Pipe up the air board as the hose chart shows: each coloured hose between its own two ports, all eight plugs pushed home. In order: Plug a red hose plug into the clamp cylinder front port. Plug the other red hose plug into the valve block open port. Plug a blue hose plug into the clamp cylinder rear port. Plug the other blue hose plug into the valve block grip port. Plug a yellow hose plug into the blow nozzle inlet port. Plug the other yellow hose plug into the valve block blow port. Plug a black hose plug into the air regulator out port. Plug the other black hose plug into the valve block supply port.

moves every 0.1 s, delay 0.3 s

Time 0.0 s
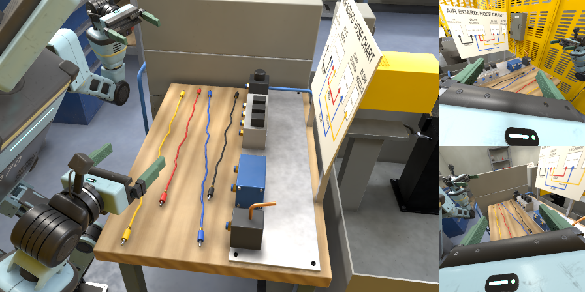C538 R465607380540507591592493460110e405668312 L450595501571506430430517430110e406669542

hold
B496498494
B487491480
B475484462
B465479448
B460476442
B462477445
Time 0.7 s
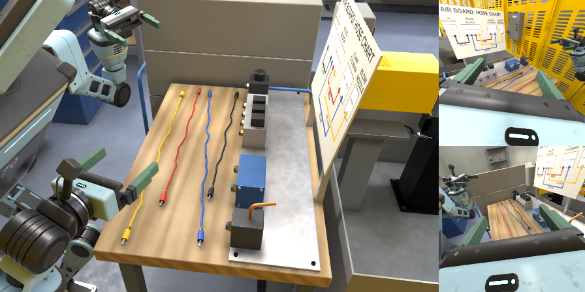C538 R457607372545507589589493455110e392668307 L449595493567506426426517435110e407669537

B470481455
B481488471
hold
hold
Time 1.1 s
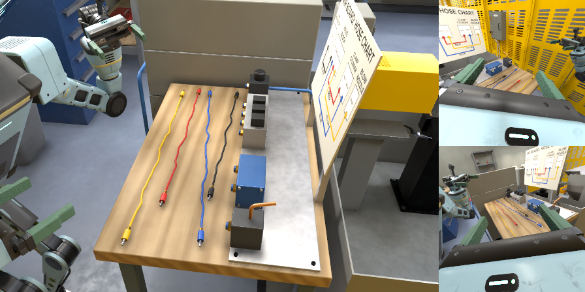C538 R428607349559506580581493441110e355668296 L440595470555506416417518447110e406669521

hold
hold
hold
hold
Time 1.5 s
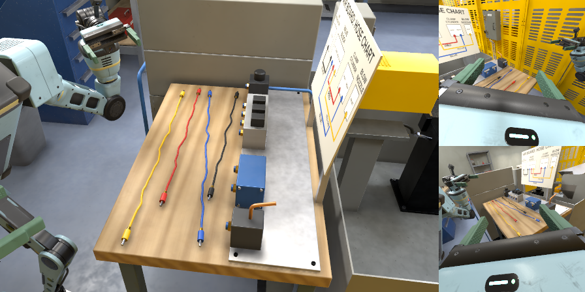C538 R425607348561507579580493440110e351668295 L440595469553506415416517449110e406669519

hold
hold
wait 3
L501500498500501500500
L502499496501502500500
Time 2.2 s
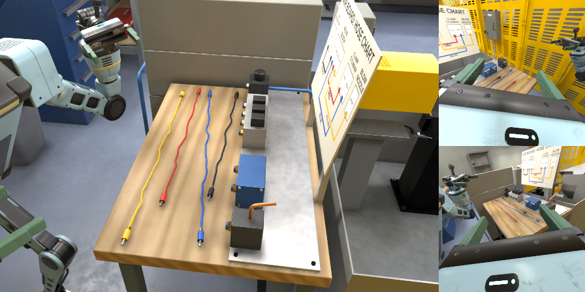C538 R425607347560507579580493440110e351668295 L439595468553506415416517449110e406669519

L503499494501503500500
L504499492501504500500e508497498
L504499490501505500500e510497496
L505499488502505500500e510495498
L506499486502506500500e510494498
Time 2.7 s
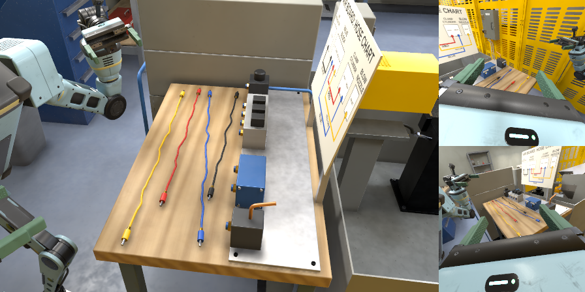C538 R425607347560507579580493440110e351668295 L440595466550507414414518452110e408667519

L506500484502507500500e511494497
L507500483503507501500e512493498
L507500481503507501500e512491499
L507501479504508501500e513491498
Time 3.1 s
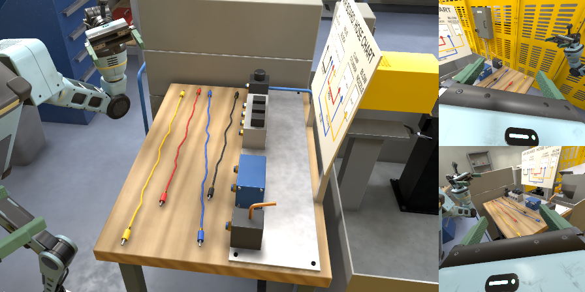C538 R425607347561507579580493440110e351668295 L443594461542510410410519460110e413665518

L507502478504509501500e514490497
L507503477505509500500e514489498
L508505475505508501500e513489498
L508506474505508501500e513488497
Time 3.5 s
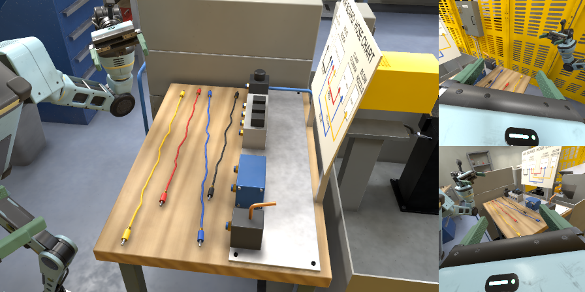C538 R425607347561507579580493440110e351668295 L445595453533514407407520470110e417662518

L508508474506508501500e513488497
L507510475507507502500e513487498
L508512475507507502500e512486499
L508514475507507502500
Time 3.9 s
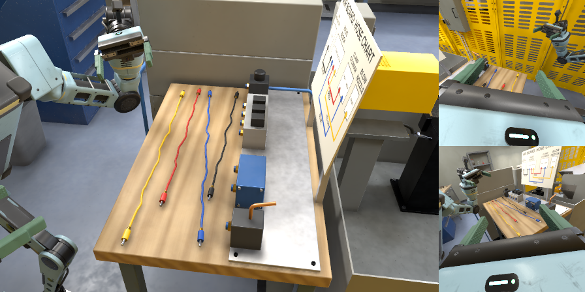C538 R425607347561507579580493440110e351668295 L449597441519523405403520486110e424656516

L508517476508506502500
L508519477508505502500e509486499
L508521479508505502500e507485501
L509523481509504502500e507485501
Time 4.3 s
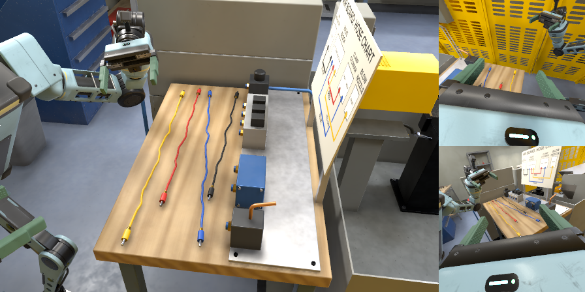C538 R425607347561507579580493440110e351668295 L452602431509533406402518497110e428651516

L509524483509503502500e507486501
L509526486509503502500e505486503
L509527489509502502500e504487502
L509528491508501502500e503488502
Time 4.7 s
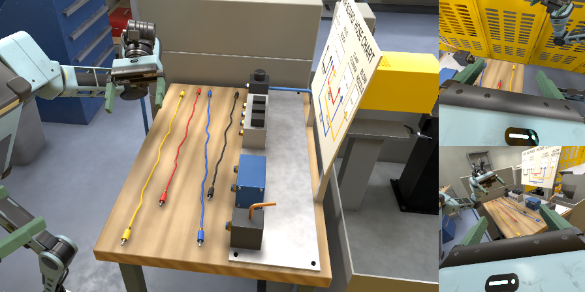C538 R425607347560507579580493440110e351668295 L456612420500547412401514508110e433643515

L509528493508501502500e503488502
L510529497509501502500e503488502
L510528499508501502500e502488503
L509527501508500502500e501489504
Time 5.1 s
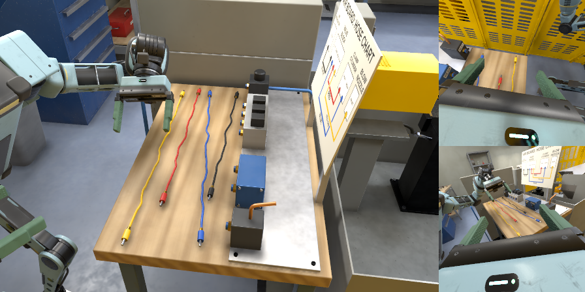C538 R425607347560507579580493440110e351668295 L460624415495558418401510513110e435638516

L508525503507499501500e501490502
L508525504507499501500e500492503
L507524505506499501500e500492502
L507521506506499501500e500493502
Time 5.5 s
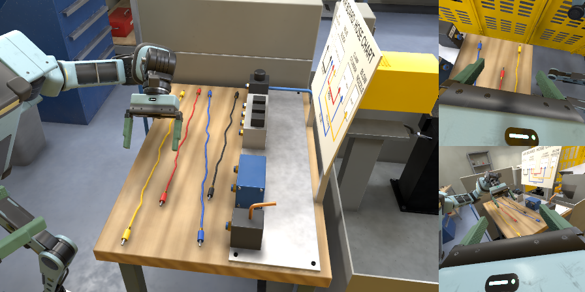C538 R425607347560507579580493440110e351668295 L465636415493567426401505514110e435633517

L506519506505499501500e500493502
L505517506505500501500e500495502
L505514506504500501500e500496501
L504511505503499501500e500496501
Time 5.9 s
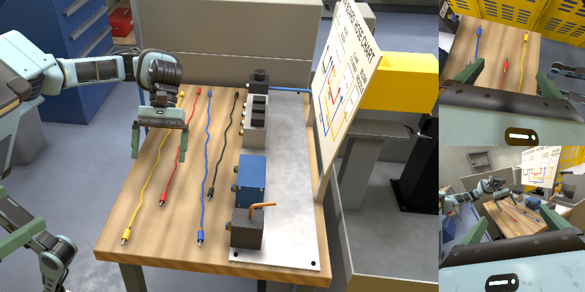C538 R425607347560507579580493440110e351668295 L468646417493574433401502513110e435630518

L503510504503499500500e499497502
L502507503e500498500
L501503502501500500500
L500502501
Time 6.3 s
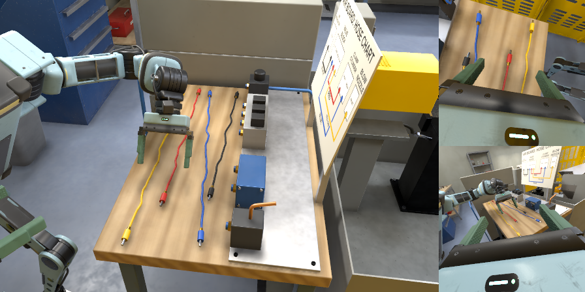C538 R425607347560507579580493440110e351668295 L470652420492577437401500513110e435628519

hold
L500500500
hold
L500500500500500500460
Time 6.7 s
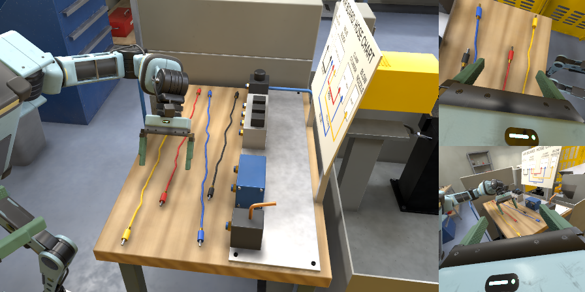C538 R425607347560507579580493440110e351668295 L470654420492578438401500513110e435628519

L500504495500500500460
L500510489500500500460
L499514486500500500460
L499514485500500500462
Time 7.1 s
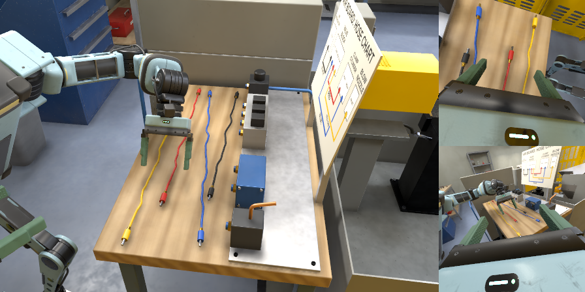C538 R425607347560507579580493440110e351668295 L470654420492578438401500512087e435629518

L499514485
L500515486
L499516488
L499516489
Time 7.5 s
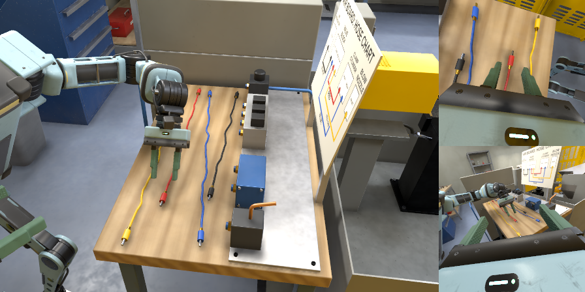C538 R425607347560507579580493440110e351668295 L470660413492578438401500513035e438632514

L499515490
L499513493
L499508496
hold
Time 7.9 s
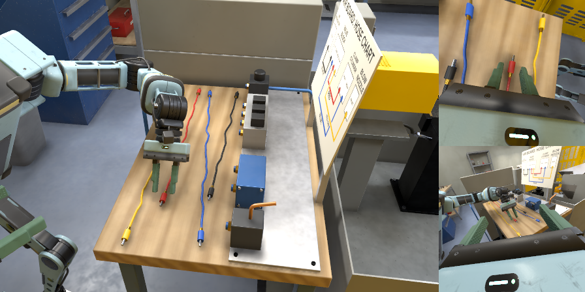C538 R425607347560507579580493440110e351668295 L470667408492578438401500513035e439636511

hold
L500500500500500501465
hold
hold
L500500500
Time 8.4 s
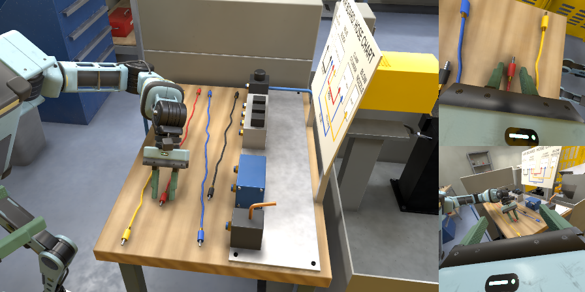C538 R425607347560507579580493440110e351668295 L469669407492578438401500513035e439637510

hold
L501493500500498500500
L502485500500495500500
L504481501500489499500
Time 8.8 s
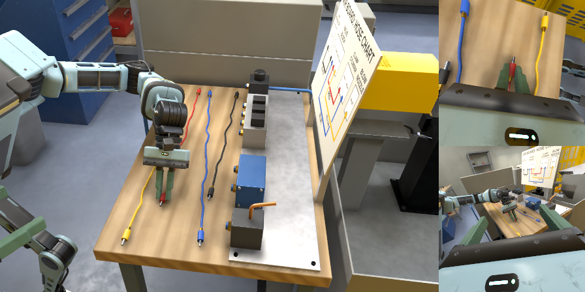C538 R425607347560507579580493440110e351668295 L469669407492578438401499513013e439637510

L505482501500484499500
L507482502499482500500
L508482502500481500500
L509484503500481500500e501489503
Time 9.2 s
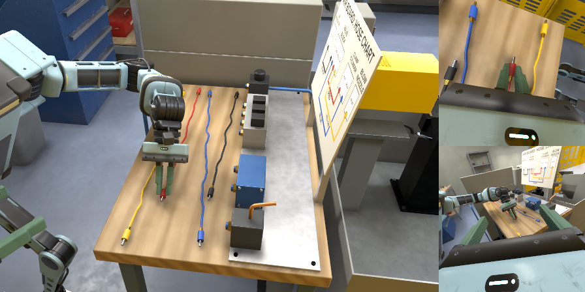C538 R425607347560507579580493440110e351668295 L471663408499578437400500501013e439634512

L510485505500481500500
L512488508500481500500
L515491510500481500500
L516493511500482500500
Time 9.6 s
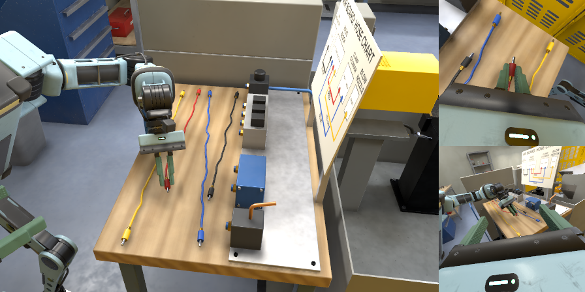C538 R425607347560507579580493440110e351668295 L474656409517578439404500473013e439630513

L516495512501482500500
L516498512501481500500
L516500513500481500500
L517501513500481500500
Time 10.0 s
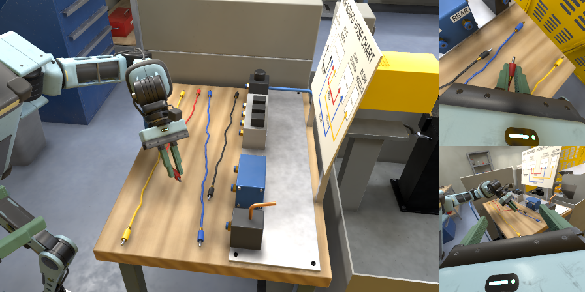C538 R425607347560507579580493440110e351668295 L480652413533578446415500447013e439629514

L517501513500481500500
L516502512500481500500
L517504511501481499500
L517506510501481499500
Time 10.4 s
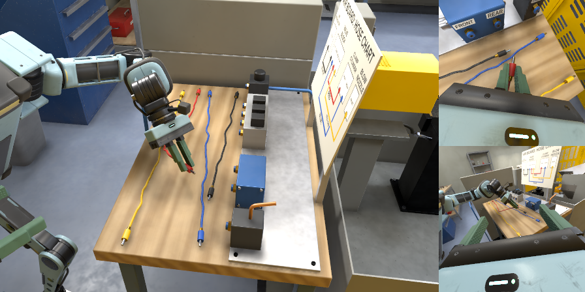C538 R425607347560507579580493440110e351668295 L488652419547578458434499425013e440629513

L516507509500481500500
L516508507500481500500e507502487
L516510505501481500500
L516509504501484500500
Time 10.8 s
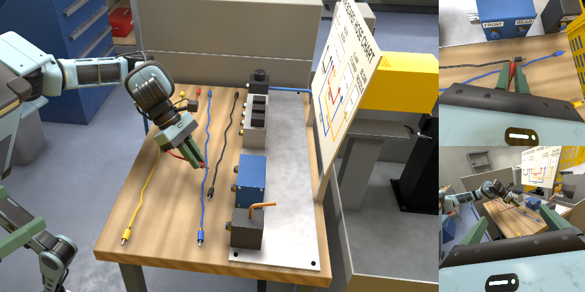C538 R425607347560507579580493440110e351668295 L495653423557578473457500410013e442631509

L516509502500487500500
L513505501500491500500
L509502500
hold
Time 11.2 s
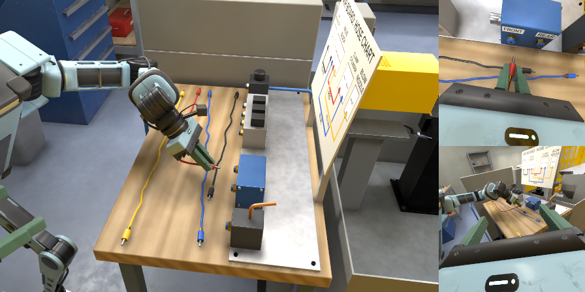C538 R425607347561507579580493440110e351668295 L502657426561578489482500402013e445633503

L501500500
hold
hold
hold
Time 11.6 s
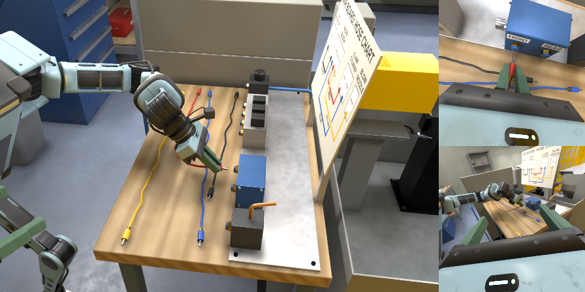C538 R425607347560507579580493440110e351668295 L505658426562578492487500401013e446633501

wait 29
L505499500
L510499499
L510499499
L509500499499500499500
L509500498
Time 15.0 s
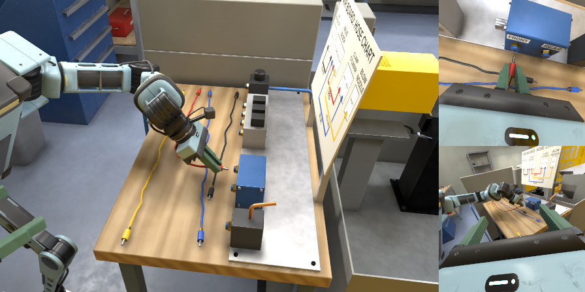C538 R425607347560507579580493440110e351668295 L507658426562578492487500401013e446633500

L511500498500499498500
L514500498500500497500
L516500498500500497500
L514500499499500498500
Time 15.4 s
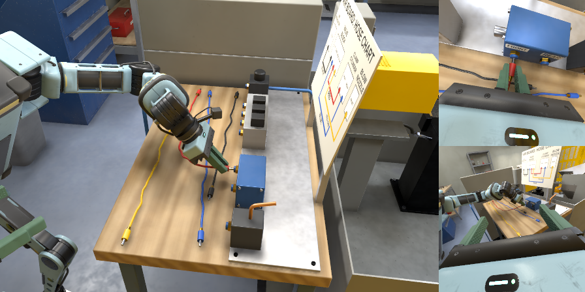C538 R425607348560507579580493440110e351668295 L510658425562578492488500401013e447633499

L510500499499500499500
L510500499499500499500
L509500499
L504500500500500499500
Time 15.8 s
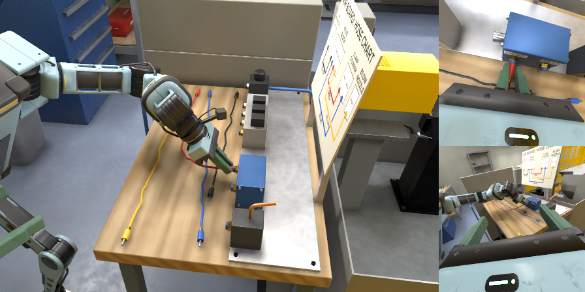C538 R425607348560507579580493440110e351668295 L513658425563578492488500401013e447633498

L499499500
L498499500
L498499500
hold
